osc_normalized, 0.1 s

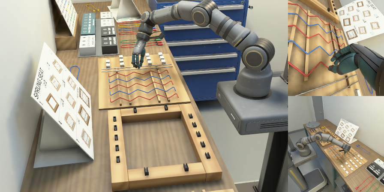R 485 -302 64, 0 0 -100, 68 74 0, 11, tips 13 27 105, 20 51 105, 5 51 105. Base. Camera 636 1123 743, -10 -85 -51, -99 13 -2

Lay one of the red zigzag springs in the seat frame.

[0.002, 0.003, -0.017, 0.000, 0.000, 0.000, 0.72, 0.000, 0.000, 0.000, 0.000, 0.000, 0.000, 0.000, 0.000, 0.000, 0.000, 0.000, 0.000]
